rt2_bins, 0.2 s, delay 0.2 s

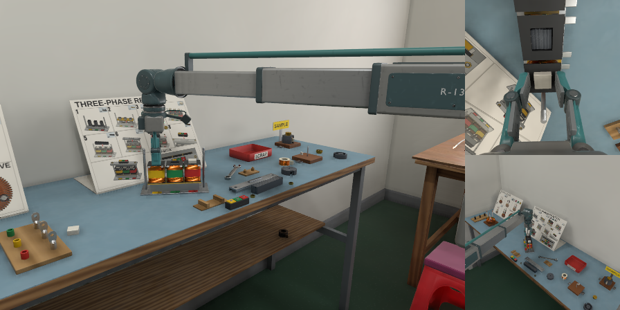R 924 256 102, 0 0 -100, -83 57 0, 36. Base. Camera 43 772 384, 70 -66 -26, -68 -73 1

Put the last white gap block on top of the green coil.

0 128 129 146 128 128 128 122 128 128 128
